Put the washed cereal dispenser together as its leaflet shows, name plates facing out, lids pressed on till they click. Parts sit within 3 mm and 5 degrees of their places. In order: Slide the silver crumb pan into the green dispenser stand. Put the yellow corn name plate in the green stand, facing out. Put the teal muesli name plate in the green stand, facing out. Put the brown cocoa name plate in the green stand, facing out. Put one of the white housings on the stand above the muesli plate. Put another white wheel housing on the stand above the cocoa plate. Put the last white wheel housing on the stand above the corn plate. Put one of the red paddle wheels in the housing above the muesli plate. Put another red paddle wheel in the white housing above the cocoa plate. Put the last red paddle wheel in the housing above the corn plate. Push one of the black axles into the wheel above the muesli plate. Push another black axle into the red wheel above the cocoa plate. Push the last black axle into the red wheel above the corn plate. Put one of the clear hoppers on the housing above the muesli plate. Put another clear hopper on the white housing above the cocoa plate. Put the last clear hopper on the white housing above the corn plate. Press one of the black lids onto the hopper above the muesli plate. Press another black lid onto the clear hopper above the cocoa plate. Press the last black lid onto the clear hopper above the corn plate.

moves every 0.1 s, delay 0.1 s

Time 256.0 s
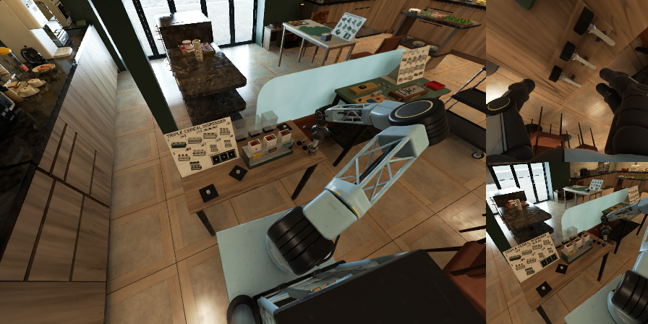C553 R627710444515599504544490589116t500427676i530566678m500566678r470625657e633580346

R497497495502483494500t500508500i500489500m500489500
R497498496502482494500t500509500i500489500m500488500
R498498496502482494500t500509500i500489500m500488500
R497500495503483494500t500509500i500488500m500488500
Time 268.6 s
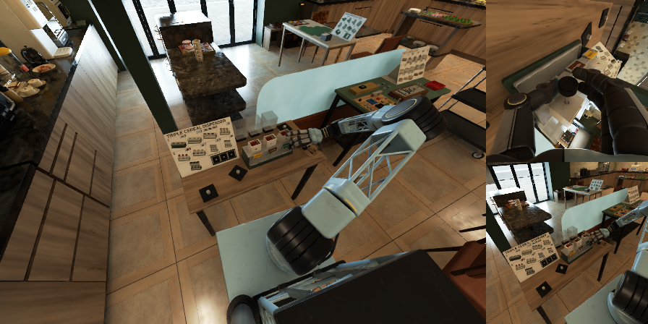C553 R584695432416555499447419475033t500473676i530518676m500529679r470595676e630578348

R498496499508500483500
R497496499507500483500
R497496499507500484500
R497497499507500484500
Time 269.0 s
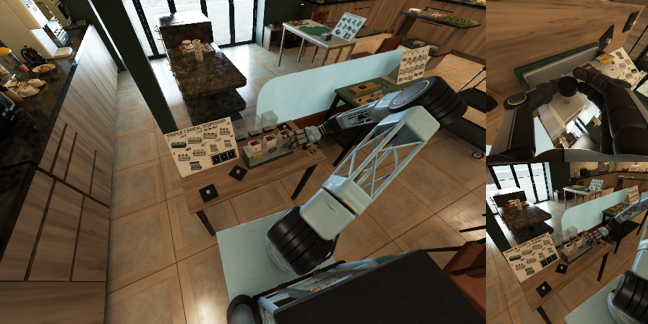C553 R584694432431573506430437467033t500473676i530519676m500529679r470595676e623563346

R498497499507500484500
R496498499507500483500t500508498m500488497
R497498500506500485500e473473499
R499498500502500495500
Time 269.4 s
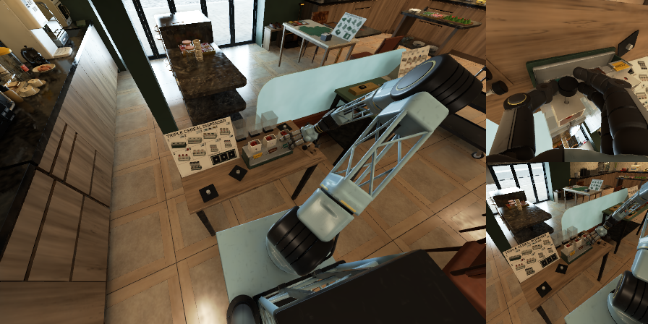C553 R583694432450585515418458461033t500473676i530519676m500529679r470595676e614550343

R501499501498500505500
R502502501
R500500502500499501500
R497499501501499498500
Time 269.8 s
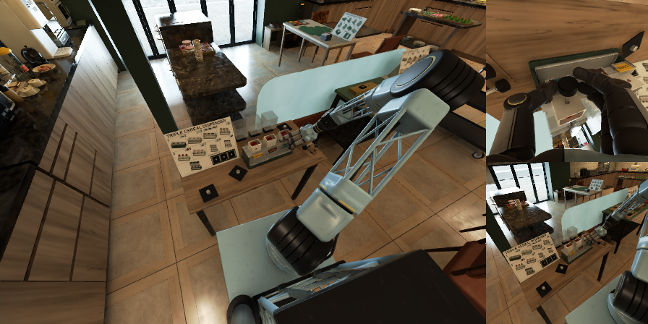C553 R583694432450586515417459461033t500473676i530519676m500529679r470595676e613549343

hold
hold
hold
hold
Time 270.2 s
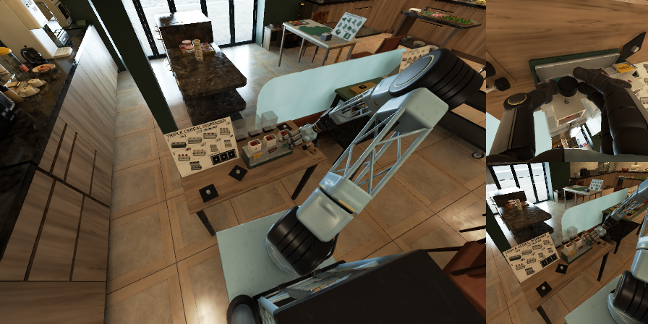C553 R583694432452586515417461460033t500473676i530519676m500529679r470595676e612548344

hold
hold
R499499501499501503500
R498498503498501504500
R498499504500501499500
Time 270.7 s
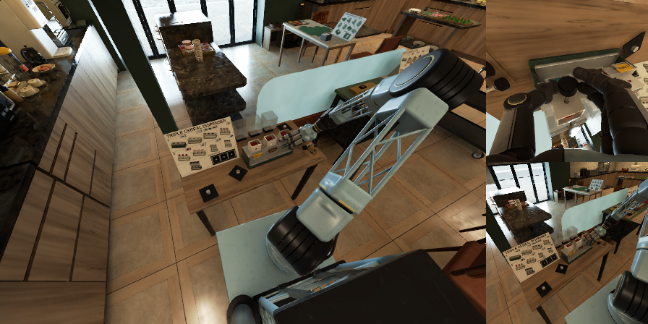C553 R583693432451586515417459461033t500473676i530519676m500529679r470595676e613549344

R496499504503500495500
R496499505501500499500
R499500506498500504500
R499501506499500503500
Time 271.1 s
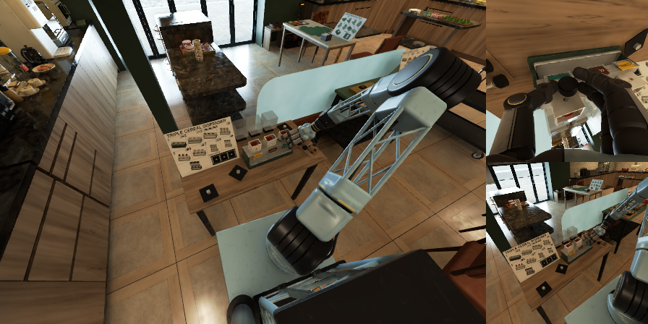C553 R582693435452586516417461461033t500473676i530519676m500529679r470595676e612548345

R497499505501500498500
R497498502
hold
hold
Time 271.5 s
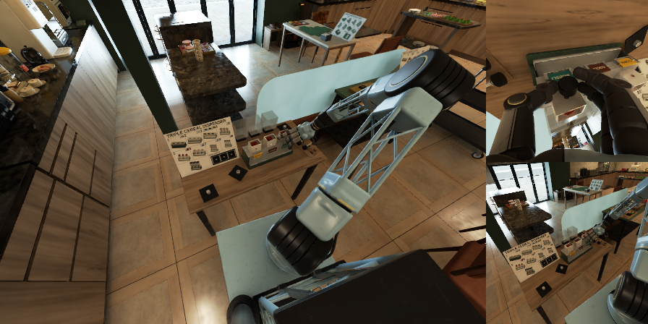C553 R581693436452586516417460461033t500473676i530519676m500529679r470595676e611549346

hold
hold
hold
hold
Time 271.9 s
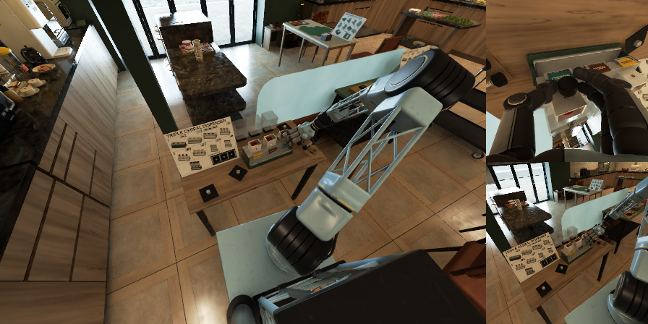C553 R581693436452586516417460461033t500473676i530519676m500529679r470595676e611549346

hold
R499500502499500502500
R499501505498500504500e502508506
R498501506500500501500
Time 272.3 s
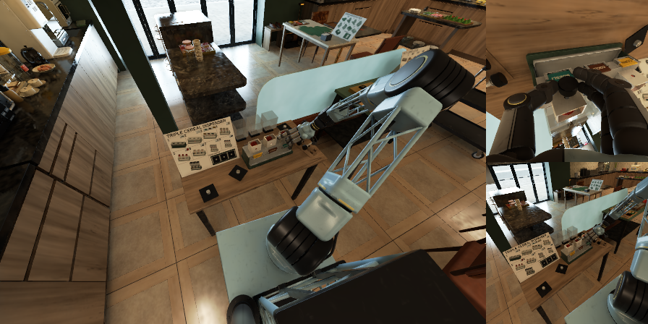C553 R581693437451586515417460462033t500473676i530519676m500529679r470595676e611550346

R496499505502500496500
R496497503
R497498503
R500501504500500501500
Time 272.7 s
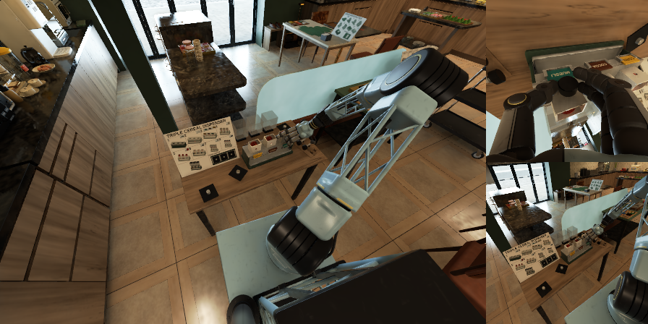C553 R579693439452586516416461461033t500473676i530519676m500529679r470595676e609549348

R501500503
R500500501
R498499500
R498500500
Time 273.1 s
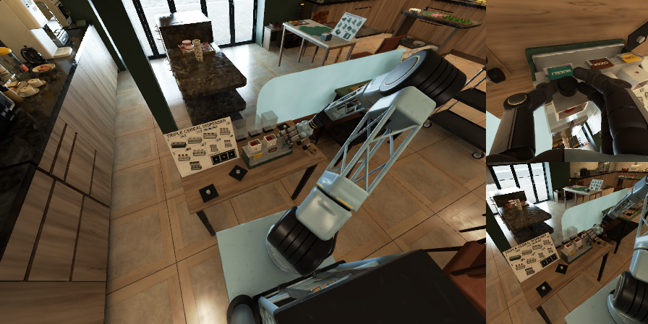C553 R579693440452586516417460461033t500473676i530519676m500529679r470595676e609550348

R501500501
R500500501
R498500500
R499500500
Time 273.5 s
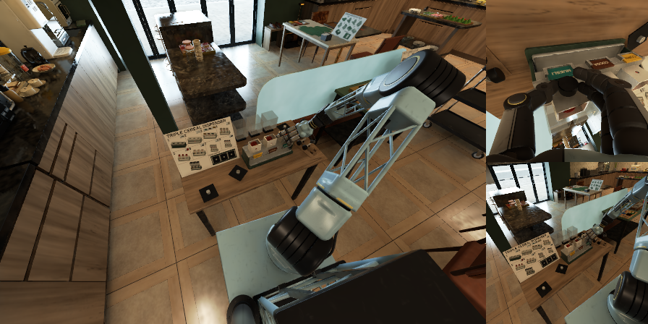C553 R579693440452586516417460461033t500473676i530519676m500529679r470595676e609550349

R501500501
R500500501
R498500500
R498500501
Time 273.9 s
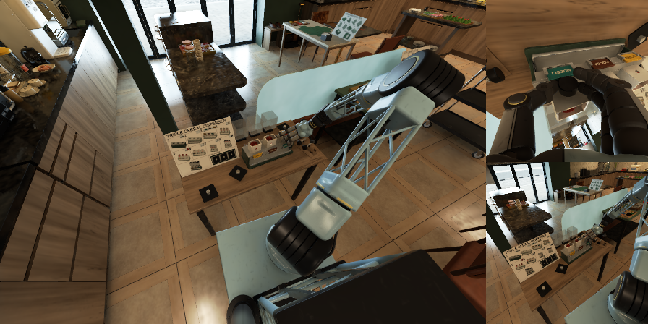C553 R579693440452586516417460461033t500473676i530519676m500529679r470595676e609550349

R500500502
hold
R500500501
Rt500507498m500489497
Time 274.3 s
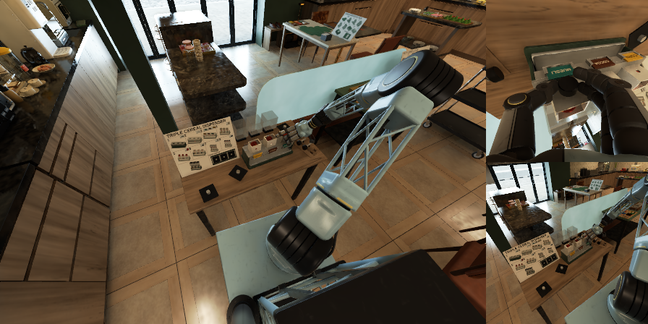C553 R579693441452586516417460461033t500473676i530519676m500529679r470595676e609551349

hold
hold
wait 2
Rt500504499m500494499
Rt500499500m500499500
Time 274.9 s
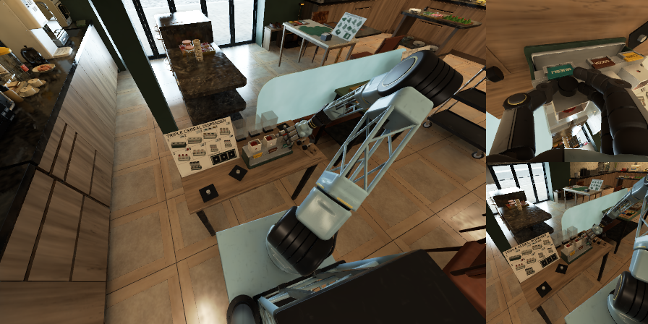C553 R578694441452586516417460461033t500473676i530519676m500529679r470595676e609551349

Ri500501500m500501500
Rt500499500
Rt500499500i500502500m500501500
Rt500499500i500502500
Rt500494499i500506500m500505499r500502499
Rt500492499i500510501r500515492
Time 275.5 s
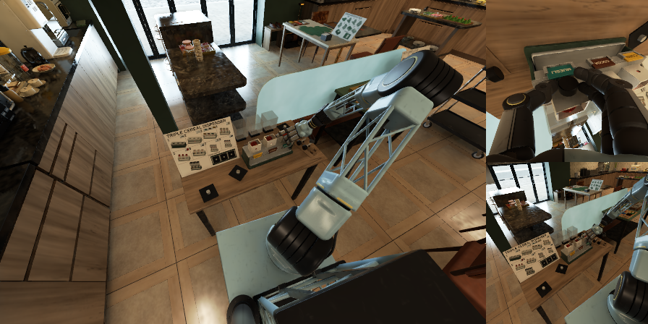C553 R579693441452586516417460461037t500471676i530521676m500532679r470595676e609551349

Rt500492499i500510501m500503499r500517491
Rt500493500i500507502m500500499r500516490
R501496497m500498500r500516489
R503487493m500497500r500513490
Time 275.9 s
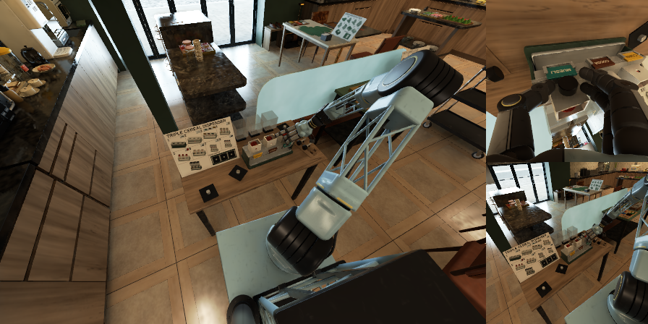C553 R579693441452586516417461461047t500465675i530531677m500535678r470611668e609551349

R504478490t500499501i500501500
R504475489t500502501r500503497
R504478490t500503500r500504496
R503485493t500503500
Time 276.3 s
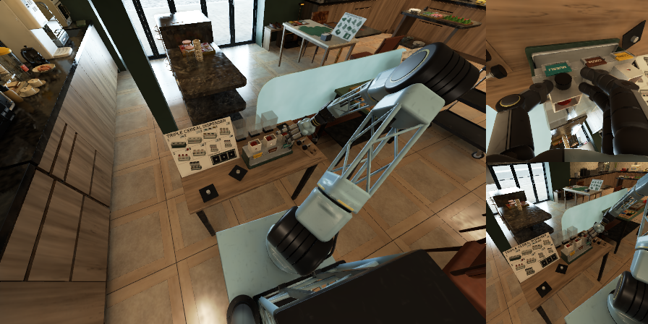C553 R580686438452586516417461461047t500462676i530532678m500533678r470621660e608545344

R502491496
hold
hold
hold
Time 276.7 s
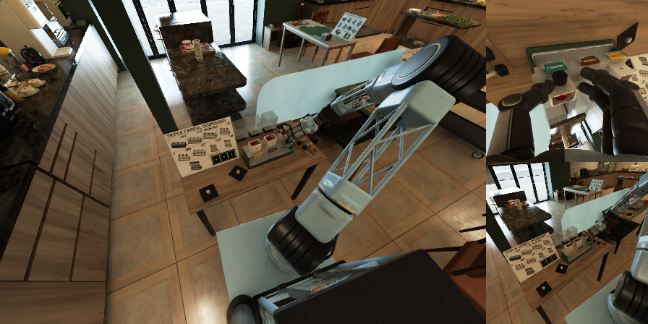C553 R581681435452586516417461461044t500465676i530533678m500532678r470621660e608542341

hold
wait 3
R503500501500504499500t500499500i500501500m500501500
R508501503500509499500
R512501504501514499500
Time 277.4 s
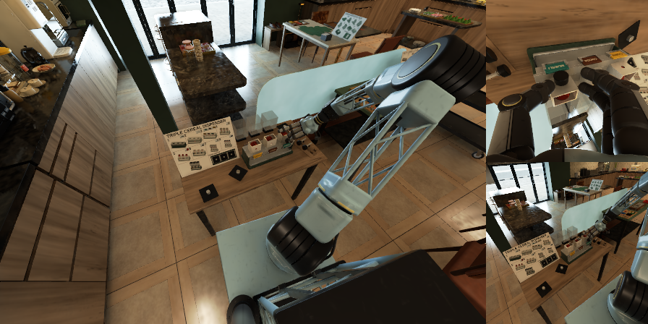C553 R582682436453586518415461464045t500465676i530533678m500533678r470621660e607541341

R515501505502517499500
R516501506502519499500
R516501506502519499500e495492495
R516502506501519498500e493492497
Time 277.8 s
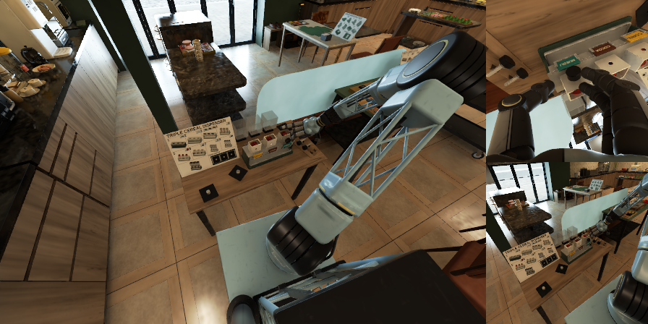C553 R588682439460586530408462486046t500464676i530533678m500533678r470621660e607539338

R516503506501519498500e494493497
R515505506501520498500
R516507507502520498500
R516509507501519498500
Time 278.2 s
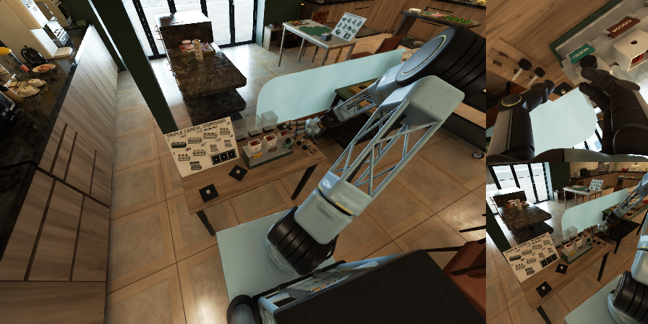C553 R595684442472587541407465512046t500464676i530533678m500533678r470621660e605537337

R517511506501519498500
R516513507501519497500
R515515507501519497500
R514514506500519498500
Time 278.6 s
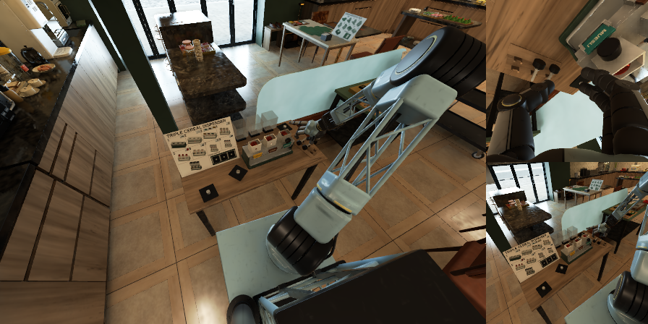C553 R603689445488587548413467537046t500464676i530533678m500533678r470621660e603537340

R513513506500517498500
R510511505500513498500
R508510504500510498500
R506509503500508498500
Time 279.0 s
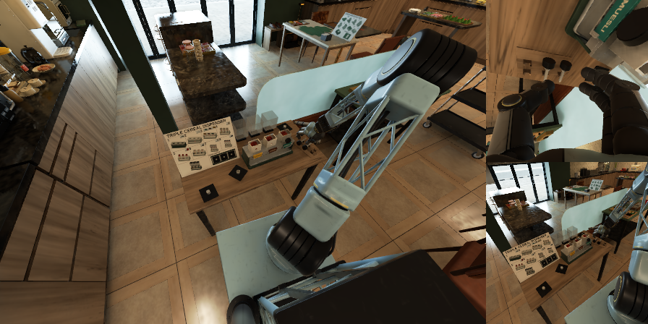C553 R609694447500587549423468556046t500464676i530533678m500533678r470621660e600540346

R506511502500508499500
R507522504500510499500
R511533505500514498500
R511536506500514498500e504527523
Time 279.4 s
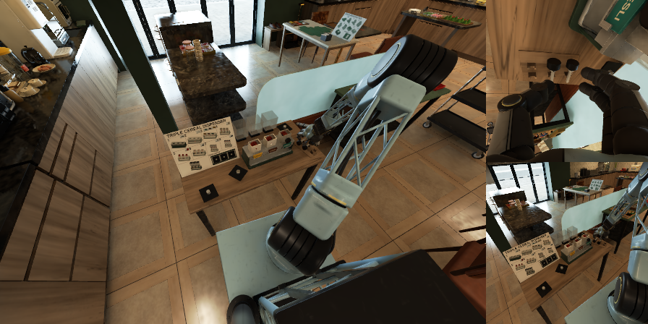C553 R612701449508587549431470566046t500464676i530533678m500533678r470621660e598543351

R509532505500512498500e505525520
R508523503500509499500
R504515502500506499500
R502506501
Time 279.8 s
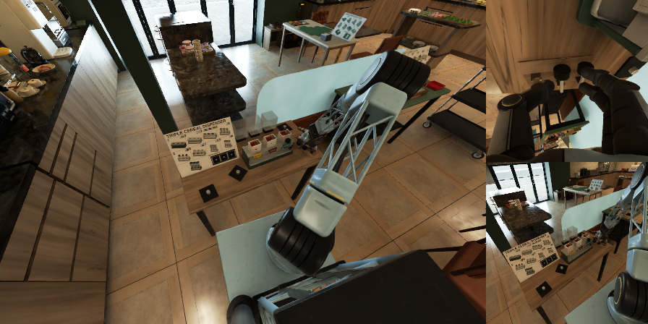C553 R616714450517587546442471576046t500464676i530533678m500533678r470621660e600553359

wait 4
R500500500
hold
hold
R500507499
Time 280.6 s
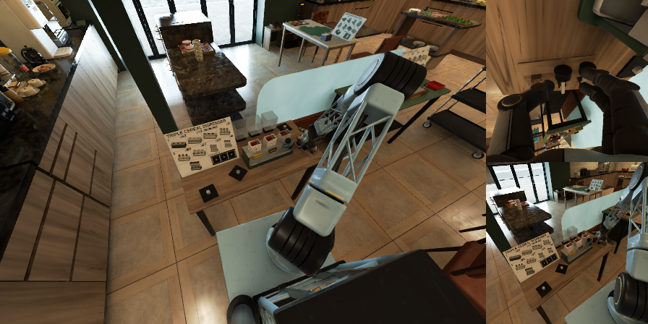C553 R616715451518587546443471577046t500464676i530533678m500533678r470621660e599555360

R500514499
R500518499
R499517500501500500500
R499513500
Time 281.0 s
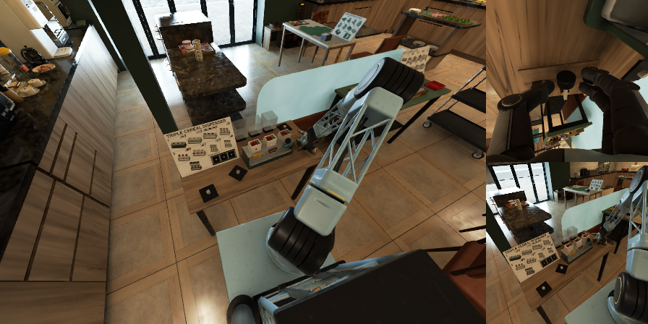C553 R616720450519587546443471577046t500464676i530533678m500533678r470621660e602559361

R500509500
hold
Rt500500501i500498500m500498500r500503497
Rt500504501i500495500m500495500
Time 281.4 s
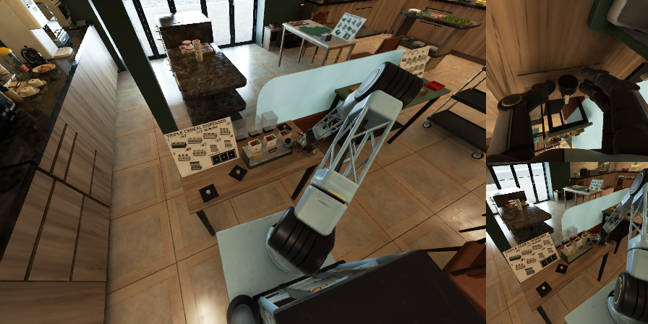C553 R617723450519586546443471577044t500466675i530533678m500533678r470621660e605562362

Ri500495500
Rt500504500i500495500m500495500
Rt500504500i500495500m500495500
Rt500499500i500495500m500501500
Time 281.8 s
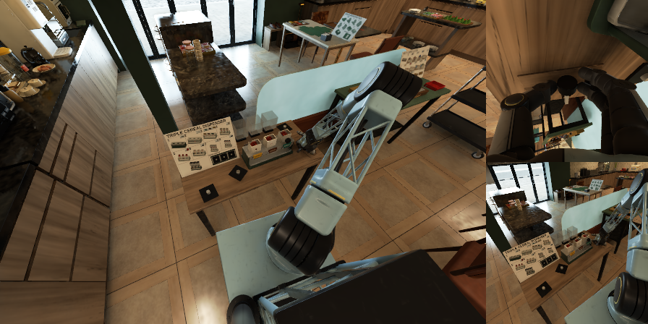C553 R616723450519587546443471577036t500470675i530528678m500529678r470620661e604562362

Rt500506498i500495498m500494498r500503497
Rt500514496i500491497m500488497r500499501
Rt500520493i500487495m500483494r500495504
Rt500518494r500493505
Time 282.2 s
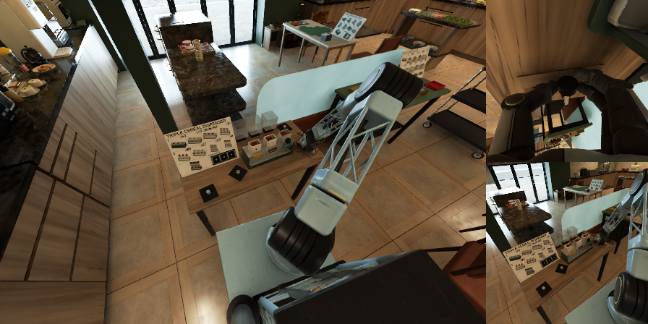C553 R616723450519587546443471577033t500473674i530520676m500529678r470619662e605562362

R500501500t500517495i500492498m500479494r500493505
Ri500497500m500477494r500492505
Rt500512497i500501501m500479494r500492505
Rm500480495r500492505
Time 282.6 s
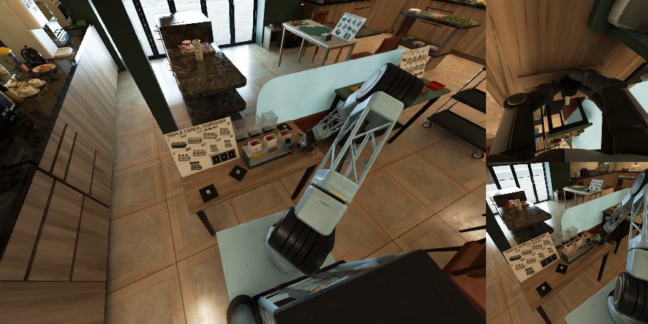C553 R616723450519586547443471577032t500476674i530511673m500531679r470610669e606562362

Rt500509497i500503501m500482495r500492505
Rt500508498i500503501m500483496r500493504
Rt500507498i500504501m500484496
R500500501t500506498i500504501m500485496
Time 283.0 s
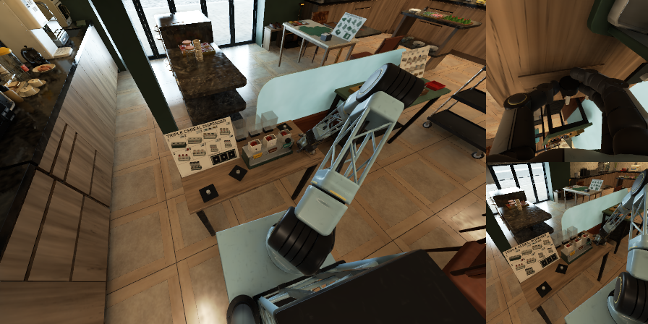C553 R616723450519586547443471577033t500476675i530514674m500531679r470601674e606562362

R500493501t500505498r500498501
R500486500t500506498m500483496
R499484500t500504499i500503501m500486496e491487496
R499489500t500502500i500504502m500489498r500499500e493491498
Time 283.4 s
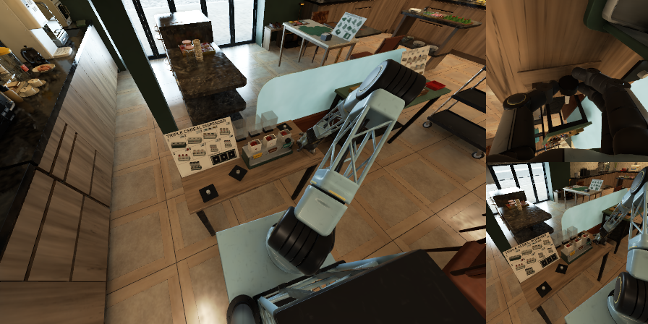C553 R616720450518586547443470577033t500474675i530517675m500530679r470598675e604560361

R500495500e496495499
Rt500504499r500499500e498498500
Rm500491498r500497501
hold
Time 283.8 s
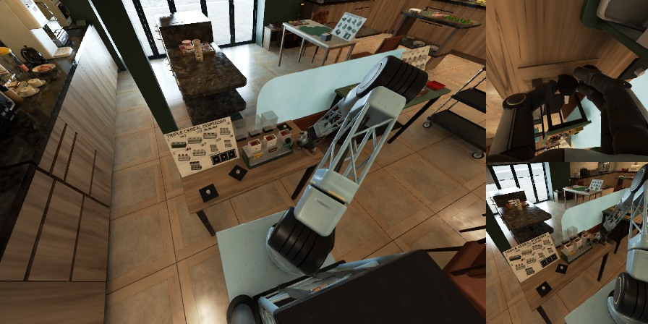C553 R616717450519586547443471577034t500472676i530520677m500529679r470596676e602557360

Rt500504499i500501500m500492498
Rr500501500
Rm500493498r500502499
Ri500501500r500503499
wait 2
R497488497501497501500
R493475494502494503500
R488463490504490505500t500505498i500499499m500492497r500499500
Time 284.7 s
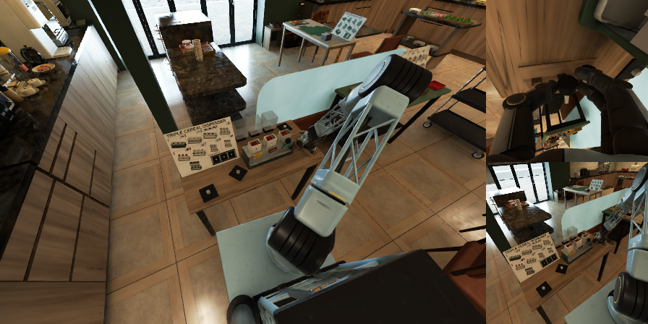C553 R615714449516586548441470575034t500472676i530522677m500529679r470598675e603556359

R484459488504487506500t500507498i500498499m500490497
R484461488505485507500t500509497i500497499m500489497r500498501
R483466488505485508500t500511496i500496499m500487496
R483471487504485508500t500513496i500495499m500485496r500498501
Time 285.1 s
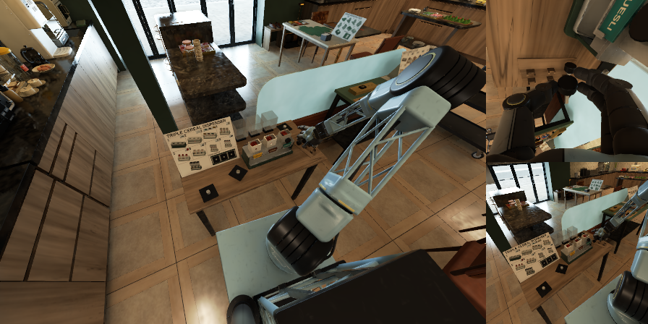C553 R608699445500584555432460561033t500472676i530520676m500529678r470597676e612547343

R480475486504483509500t500513496i500495499
R478478486505482510500t500513496i500496499m500484495
R480480485505482511500m500483495
R480482485504483511500t500510497i500501500m500485496
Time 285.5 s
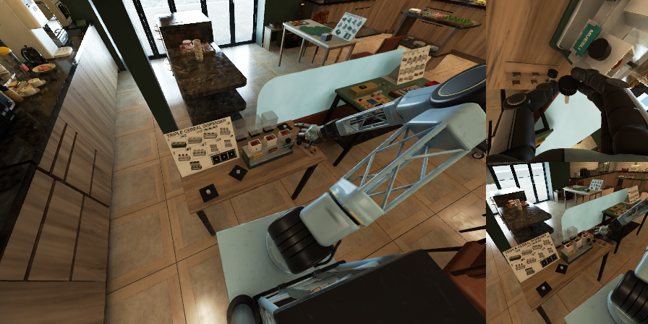C553 R599688439477579557425449542032t500474675i530515675m500530679r470595676e624546326

R479483486503483511500t500509498m500486496e525515474
R479483486503482512500t500508498i500502501m500487496e521515481
R479484487502482512500t500507498i500502501e519516485
R481487488502484511500e516517490
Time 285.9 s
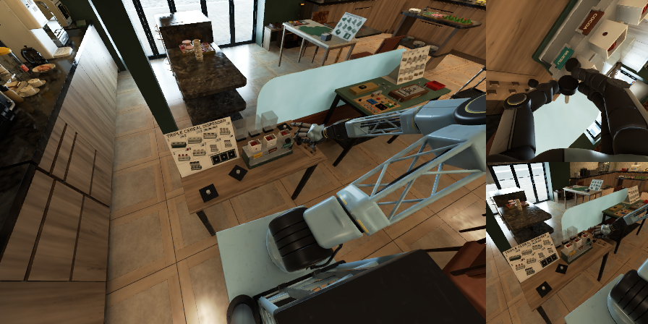C553 R590681433452572551426436521033t500474676i530516676m500530679r470595676e634552314

R483491489501487509500t500506498i500502500m500488496e513516495
R486494492501490508500m500488497e510514498
R490496495500492506500i500501500m500487496e507511500
R491498495500493505500t500508498m500486496e506511502
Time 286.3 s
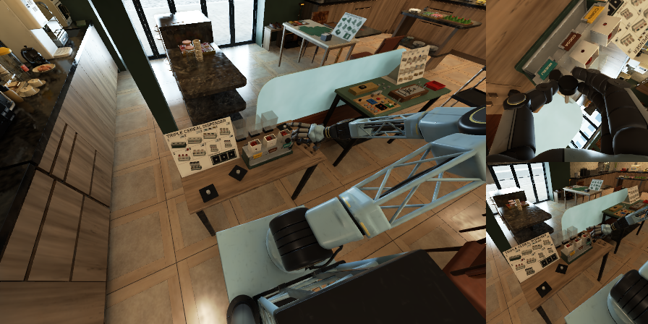C553 R583677429437564543432427508033t500473676i530518676m500529679r470595676e639557312

R488498493500491506500t500509497i500499500
R484500490500488508500t500510497i500498500
R480502488499485510500
R478504487498484511500m500485496
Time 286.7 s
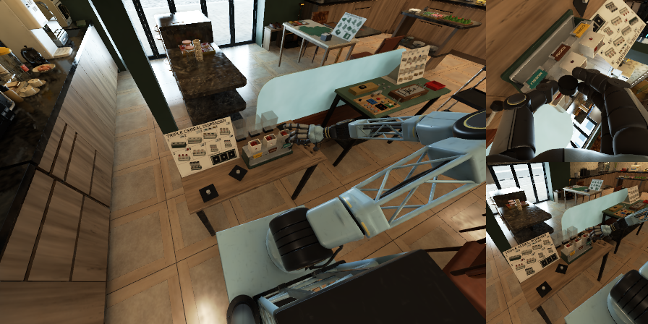C553 R577677425425558532438421498033t500473675i530517676m500529679r470595676e642562313

R477505487498484511500t500509498m500486496
R477505487497484511500
R480505489497486510500t500508498i500501500m500487496
R483505491497489508500t500507498i500502500m500488497
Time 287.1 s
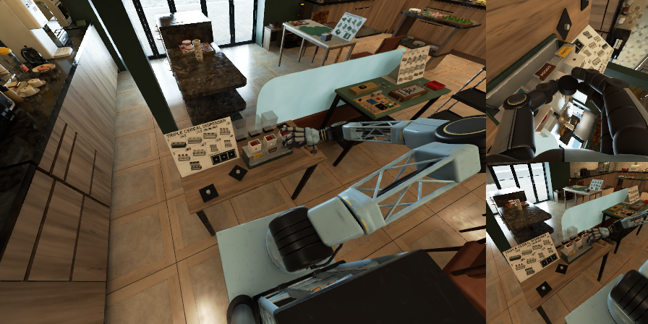C553 R568678419412546512453413489033t500473676i530516676m500529679r470595676e645574319

R488505493498492505500t500506498m500489497e503520512
R491508495499494504500e504520509
R492514496499494503500m500488496e503522510
R493522497498495503500t500507498m500487496e502525513
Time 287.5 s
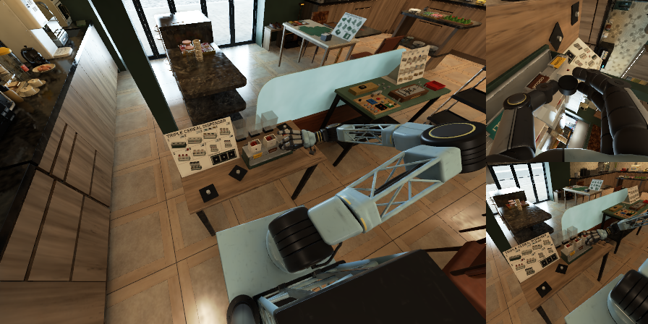C553 R563682416408539501461409486033t500473676i530518676m500529679r470595676e647583325

R495528498498497502500
R497529498499498501500t500506499i500502501m500489498r500499500
R498522498500499501500t500503499i500503501m500491498r500500499
R498512499t500504499m500490498r500502499
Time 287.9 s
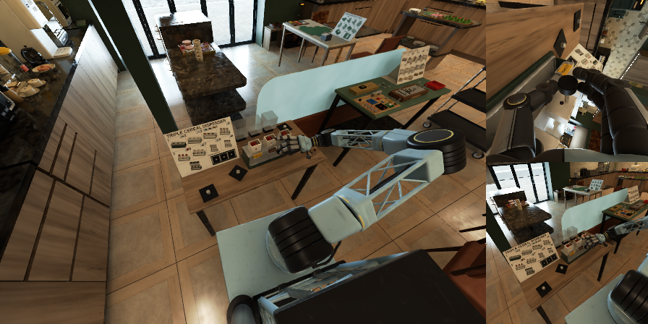C553 R561692415407536495464408486033t500473676i530519676m500529679r470594676e648593330

R499505500t500504499i500502501m500492498r500504498
Rr500506498
R500500500r500505498
Rr500504498
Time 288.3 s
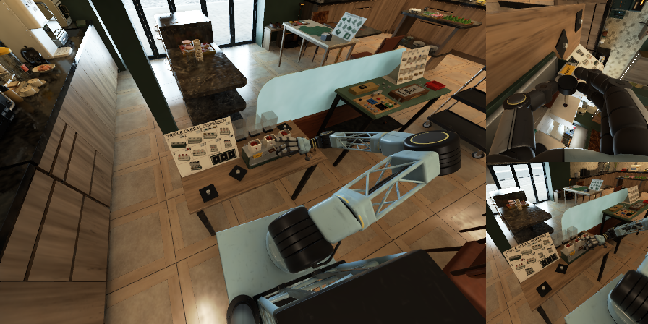C553 R560695415407536496465407486034t500472676i530521677m500528679r470599674e648596331

hold
hold
Rt500504499r500502499
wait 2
R499501504500499500500
R497501508500498500500
